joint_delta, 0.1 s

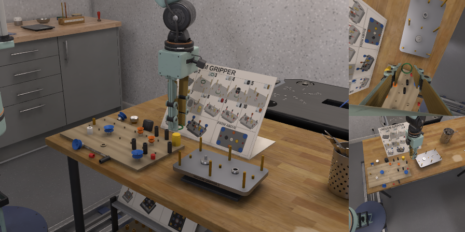R joints -28 54 96 1 31 15, 755 383 155, -2 0 -100, 20 -98 0, 41. Torso joints 252. Base. Camera 1532 -523 650, -61 70 -37, 75 66 0

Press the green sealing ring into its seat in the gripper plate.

R516520444487522504490 B500500500
